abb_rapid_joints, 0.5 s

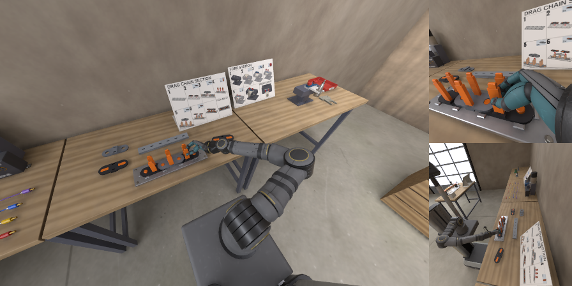R joints 82 80 72 119 -24 11 -3, 497 51 74, 4 83 -55, 100 -2 3, 7, tips 13 30 104, 17 49 105, 3 49 105. Torso joints 535. Base. Head -26 49. Camera 10 124 685, 60 -29 -75, -44 -90 0
MoveAbsJ [81.7,79.6,71.8,119.0,-23.8,10.5,-3.0], vmax, fine, tool0;
g_MoveTo 6.9;
Set_thumb [12.9,29.6,104.3];
Set_index [17.5,49.0,105.2];
Set_middle [3.3,49.1,104.9];
Set_torso [535.2];
Set_base [0.0,0.0,0.0];
Set_head [-25.8,48.6];

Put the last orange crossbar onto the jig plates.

g_MoveTo 16.1;
Set_thumb [12.6,24.6,104.5];
Set_index [17.3,54.4,105.3];
Set_middle [3.3,54.3,104.9];
Set_head [-25.7,48.7];
